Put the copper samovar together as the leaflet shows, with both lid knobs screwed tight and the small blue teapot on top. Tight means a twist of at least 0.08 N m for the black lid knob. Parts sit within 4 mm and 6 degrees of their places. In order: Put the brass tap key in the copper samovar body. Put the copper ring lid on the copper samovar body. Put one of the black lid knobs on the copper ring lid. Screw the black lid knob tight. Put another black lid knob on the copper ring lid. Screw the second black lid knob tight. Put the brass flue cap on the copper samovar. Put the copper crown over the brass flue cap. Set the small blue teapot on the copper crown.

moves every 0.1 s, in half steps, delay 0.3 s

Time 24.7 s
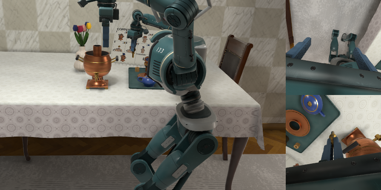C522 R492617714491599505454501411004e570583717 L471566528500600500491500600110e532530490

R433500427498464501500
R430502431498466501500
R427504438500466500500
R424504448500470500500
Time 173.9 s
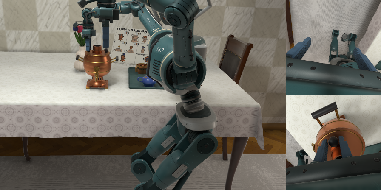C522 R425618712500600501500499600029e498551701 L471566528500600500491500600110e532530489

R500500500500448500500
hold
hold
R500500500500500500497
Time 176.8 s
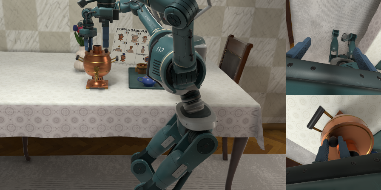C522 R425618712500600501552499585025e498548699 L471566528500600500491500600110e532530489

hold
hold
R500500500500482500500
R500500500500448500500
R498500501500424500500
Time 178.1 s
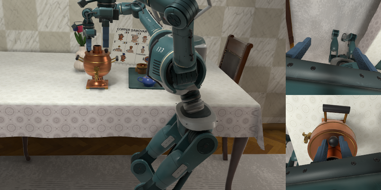C522 R425618712500600500455500589030e499552703 L471566528500600500491500600110e532530489

hold
R500500500500500500497
R500500500
R500500500500500500497
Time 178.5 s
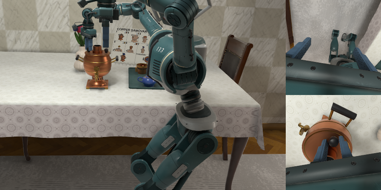C522 R425618712500600501436500577030e500554704 L471566528500600500491500600110e532530489

hold
R500500500500500500497
hold
hold
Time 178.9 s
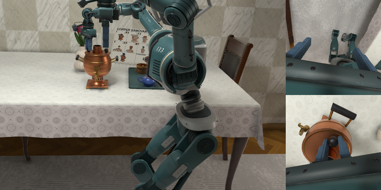C522 R425618712500600501436499577025e499554704 L471566528500600500491500600110e532530489

hold
R500500500500528500500
R500500500500556500500
R500500500500568500500
R500500500500568500500
R500500500500570500500
R500500500500570500500
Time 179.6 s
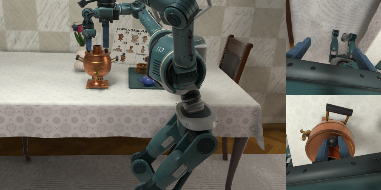C522 R425618712500600501457500590025e499553704 L471566528500600500491500600110e532530489

R500500500500568500500
R500500500500568500500
R500500500500568500500
R500500500500564500500
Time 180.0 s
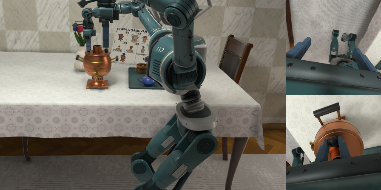C522 R425618712500600500505500600025e498550701 L471566528500600500491500600110e532530489

R500500500500542500500
hold
hold
hold
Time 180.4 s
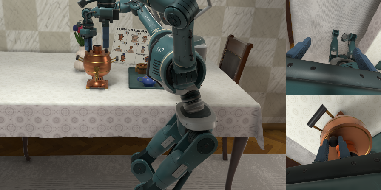C522 R425618712500600500549500587025e498548699 L471566528500600500491500600110e532530489

R500500500500500500505
hold
hold
hold
R500500500500480500500
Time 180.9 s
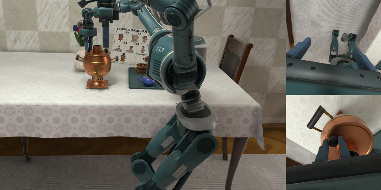C522 R425618712500600500552500586026e497548698 L471566528500600500491500600110e532530489

R502500499500448500500
R502500499500424500500
R500500500500414500500
R498500501500414500500
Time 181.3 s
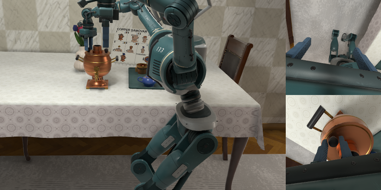C522 R425617712500600500548500588030e497548699 L471566528500600500491500600110e532530489

R499500503500414500500
R501500502500414500500
R500500500500414500500
R499500498500432500500
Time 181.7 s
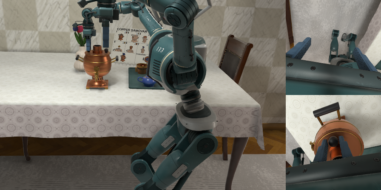C522 R425617712500600501492500600030e499551702 L471566528500600500491500600110e532530489

R500500500500464500500
hold
hold
R500498500500502500497
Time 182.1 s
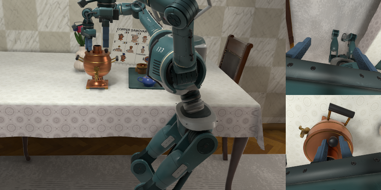C522 R425617712500600501439499579030e499553704 L471566528500600500491500600110e532530489

hold
R500500500500500500497
hold
R500500500500500500497
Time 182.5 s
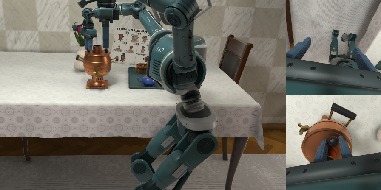C522 R425617712500600500436499576027e499553704 L471566528500600500491500600110e532530489

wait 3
R500500500500528500500
R500500500500554500500
R500500500500568500500
R500500500500570500500
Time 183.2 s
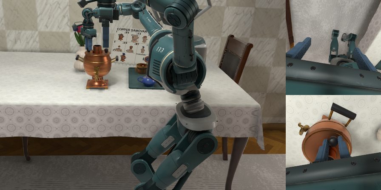C522 R425617712500600500436499577024e499553704 L471566528500600500491500600110e532530489

R500500500500570500500
R500502500500568500500
R500500500500568500500
R500500500500568500500
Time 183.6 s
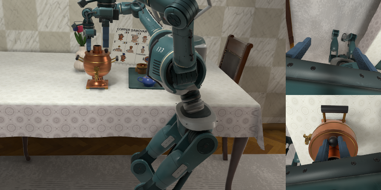C522 R425617712500600500474500596024e499551703 L471566528500600500491500600110e532530489

R500500500500570500500
R500502500500566500500e495494493
R500502500500542500500
hold
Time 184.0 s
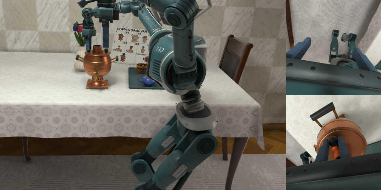C522 R425617712500600500522500597024e498549700 L471566528500600500491500600110e532530489

hold
hold
R500502500500500500505
hold
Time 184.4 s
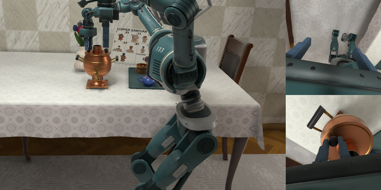C522 R425617712500600500552500586024e498548699 L471566528500600500491500600110e532530489

hold
hold
R500498500500480500500
R500498500500448500500
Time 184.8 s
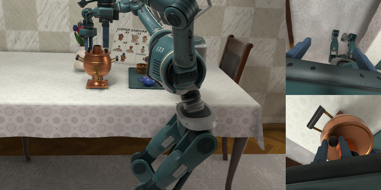C522 R425618712500600500552500586029e498548699 L471566528500600500491500600110e532530489

R500500500500424500500
R500502500500416500500
R500500500500414500500
R500500500500414500500
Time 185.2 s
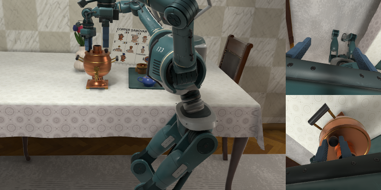C522 R425617712500600501530499595029e498549700 L471566528500600500491500600110e532530489

R500500500500414500500
R502500499500414500500
R502500499500432500500
R500500500500466500500
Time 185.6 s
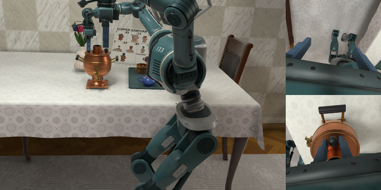C522 R425618712500600501470499595029e499552703 L471566528500600500491500600110e532530489

R500500500500490500500
hold
R500500500500500500497
hold
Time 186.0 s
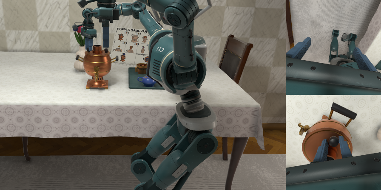C522 R425618712500600501436499577029e500554705 L471566528500600500491500600110e532530489

R500500500500502500497
hold
R500500500500500500497
hold
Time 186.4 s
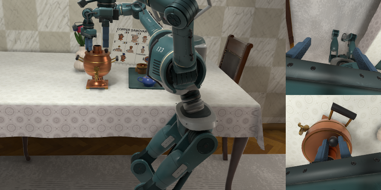C522 R425618712500600501436499576025e500554705 L471566528500600500491500600110e532530489

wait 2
R499500498500528500500
R499498498500556500500
R502498499500568500500
R502498499500568500500
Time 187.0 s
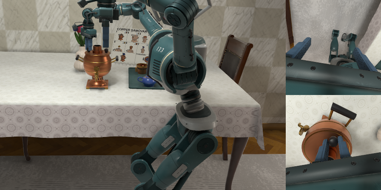C522 R425618712500600501437499578025e500554705 L471566528500600500491500600110e532530489

R502498499500568500500
R500498500500570500500
R500500500500570500500
R500500500500568500500
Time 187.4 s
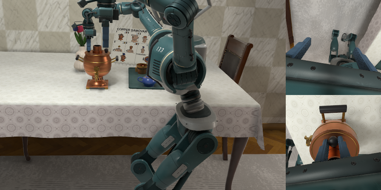C522 R425618712500600501480499598025e499552703 L471566528500600500491500600110e532530489

R499498498500568500500
R500498500500564500500
R500498500500542500500
hold
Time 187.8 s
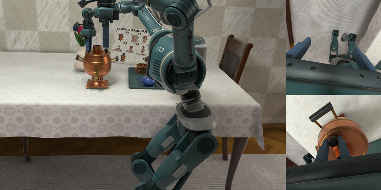C522 R425618712500600501529499596025e498549701 L471566528500600500491500600110e532530489

R500500500
hold
R500500500500500500505
hold
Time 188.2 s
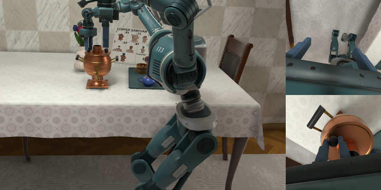C522 R425618712500600500552500586025e498548699 L471566528500600500491500600110e532530489

hold
hold
R500500500500494500500
R500500500500466500500
R500500500500434500500
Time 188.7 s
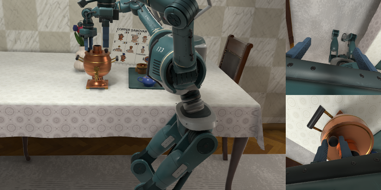C522 R425617712500600500552500586030e498548699 L471566528500600500491500600110e532530489

R500502500500418500500
R501502502500414500500
R501500502500414500500
R500498500500414500500
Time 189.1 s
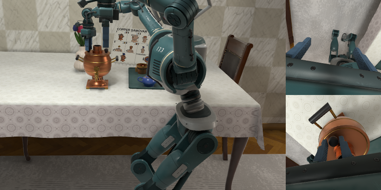C522 R425617712500600501523499597030e498549700 L471566528500600500491500600110e532530489

R502498499500414500500
R502500499500420500500
R500500500500448500500
hold
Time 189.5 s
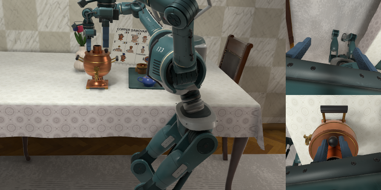C522 R425617712500600501463499593030e499552703 L471566528500600500491500600110e532530489

R500500500500496500500
R500500500500500500497
hold
hold
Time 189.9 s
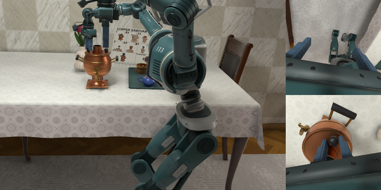C522 R425617712500600500436499577030e500553705 L471566528500600500491500600110e532530489

R500500500500500500497
hold
R500500500500500500497
hold
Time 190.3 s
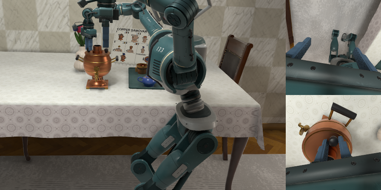C522 R425617712500600500436499577025e500554705 L471566528500600500491500600110e532530489

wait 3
R500500500500528500500
R500500500500556500500
R500500500500568500500
R499500498500568500500
R499500498500570500500
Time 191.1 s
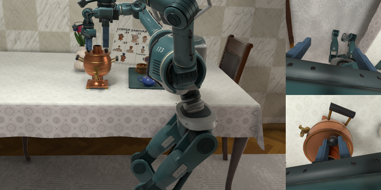C522 R425617712500600500446500584025e500553704 L471566528500600500491500600110e532530489

R500498500500570500500
R500498500500568500500
R499500503500568500500
R500500500500570500500
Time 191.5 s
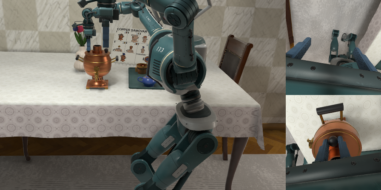C522 R425617712500600500493500600025e499551702 L471566528500600500491500600110e532530489

R500500500500566500500
R499500498500540500500
R500500500500516500500
hold
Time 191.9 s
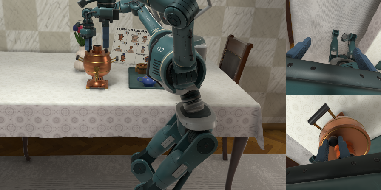C522 R425617712500600500541499591025e498549700 L471566528500600500491500600110e532530489

hold
R500500500500498500505
hold
R500500500500500500500
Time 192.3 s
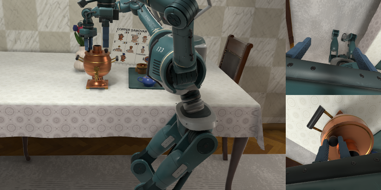C522 R425617712500600500552500585025e497548699 L471566528500600500491500600110e532530489

hold
R500500500500494500500
R500500500500466500500
R500500500500434500500
R501500502500418500500
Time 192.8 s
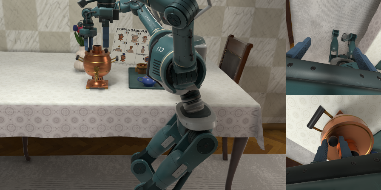C522 R425617712500600500552500586030e498548699 L471566528500600500491500600110e532530489

R501500502500414500500
R502500499500414500500
R499502498500414500500
R500500500500414500500
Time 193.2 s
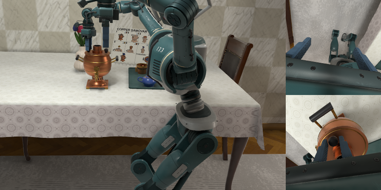C522 R425617712500600500515500599030e498549701 L471566528500600500491500600110e532530489

R499500503500418500500
R501500502500448500500
R500500500500480500500
hold
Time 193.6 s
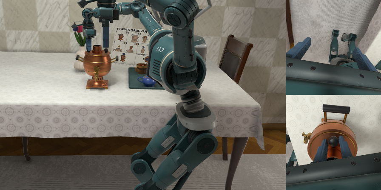C522 R425618712500600501455499589030e499552704 L471566528500600500491500600110e532530489

R500500500500500500497
hold
R500500500500500500497
hold
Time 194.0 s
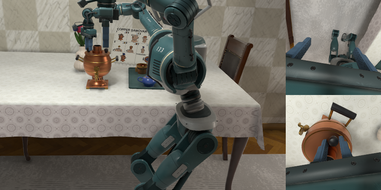C522 R425617712500600501436499577030e500553705 L471566528500600500491500600110e532530489

R500500500500500500497
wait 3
R500500500500528500500
R500500500500556500500
R499500498500568500500
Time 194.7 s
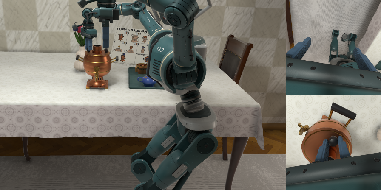C522 R425618712500600501436499577024e500553705 L471566528500600500491500600110e532530489

R499500498500568500500e498494494
R500500500500570500500
R500500500500570500500
R500500500500570500500
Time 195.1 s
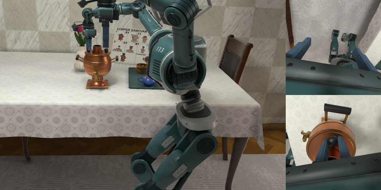C522 R425618712500600501462499593024e499552703 L471566528500600500491500600110e532530489

R498500501500568500500
R498500501500568500500
R498500501500564500500
R500500500500542500500
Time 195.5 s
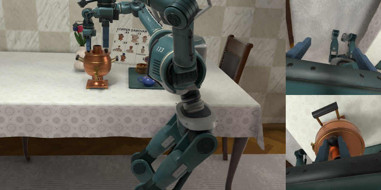C522 R425618712500600500511499599024e499550702 L471566528500600500491500600110e532530489

hold
hold
R500500500500500500500
hold
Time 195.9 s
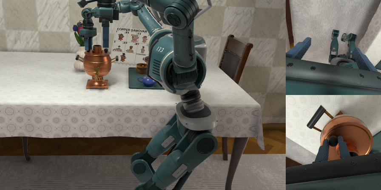C522 R425618712500600500551499586024e498548699 L471566528500600500491500600110e532530489

R500500500500500500505
hold
R500500500500494500500
R500500500500466500500
R500500500500434500500
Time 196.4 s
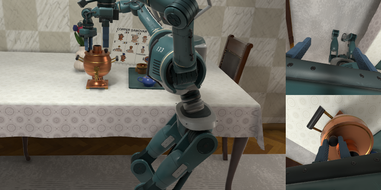C522 R425618712500600500552499586029e497548699 L471566528500600500491500600110e532530489

R500502500500418500500
R499502498500414500500
R499500498500414500500
R500498500500414500500
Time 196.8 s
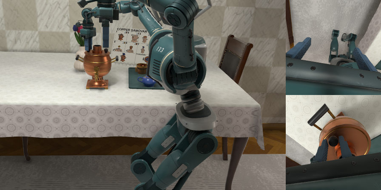C522 R425618712500600501530499595029e498549700 L471566528500600500491500600110e532530489

R503498501500414500500
R500500500500420500500
R500500500500448500500
hold
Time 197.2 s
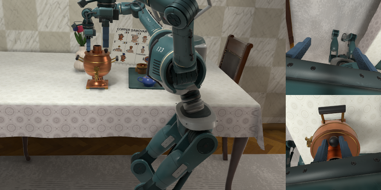C522 R425618712500600501470499595029e499552703 L471566528500600500491500600110e532530489

R500500500500496500500
R500500500500500500497
hold
R500500500500500500497
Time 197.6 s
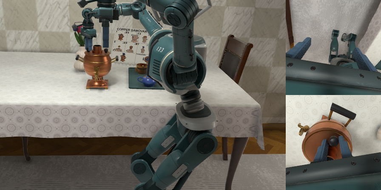C522 R425617712500600501436499577029e499554705 L471566528500600500491500600110e532530489

hold
R500500500500500500497
hold
hold
R499500498500528500500
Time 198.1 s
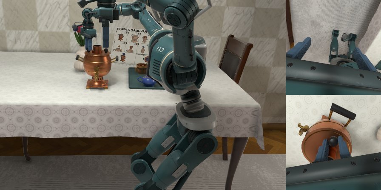C522 R425617712500600501436499577025e499554705 L471566528500600500491500600110e532530489

R499500498500556500500
R499500498500570500500
R500500500500568500500
R500500500500568500500
R500500500500568500500
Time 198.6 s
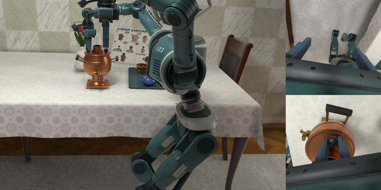C522 R425617712500600501457499590025e499553704 L471566528500600500491500600110e532530489

R500500500500570500500
R500500500500570500500
R500500500500568500500
R500500500500564500500
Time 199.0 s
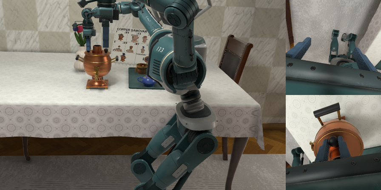C522 R425617712500600501505499600025e498551702 L471566528500600500491500600110e532530489

R502500499500542500500
hold
hold
hold
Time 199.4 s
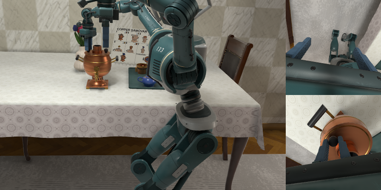C522 R425618712501600501550499587025e497548699 L471566528500600500491500600110e532530489

hold
R500500500500500500505
hold
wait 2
R500500500500482500500
